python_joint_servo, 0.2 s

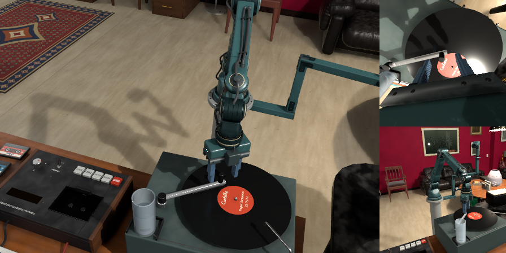R joints -10 30 96 0 53 152, 471 82 221, 0 0 -100, -62 79 0, 60. Camera 1144 178 925, -75 -22 -63, -32 95 5
arm.servo_j([-0.173, 0.526, 1.684, 0.000, 0.929, 2.651])
arm.gripper.move(0.060)

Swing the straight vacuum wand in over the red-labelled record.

arm.servo_j([-0.172, 0.472, 1.615, 0.003, 1.056, 2.646])
arm.gripper.move(0.090)
